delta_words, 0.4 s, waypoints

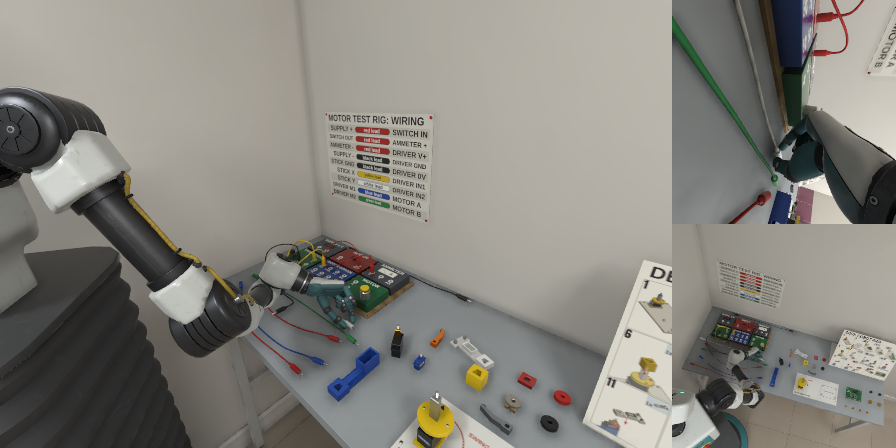R -11 566 659, 47 66 -59, 78 0 62, 4, tips 15 33 124, 15 61 125, 6 44 75, -10 40 67, -21 39 59. Base. Camera 580, -3 41 91, 100 7 0

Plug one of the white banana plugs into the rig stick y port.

R down 7 near 2 tipaway 0 close 4t500506500i501495499m500500499r500500499l500500499 B500500500
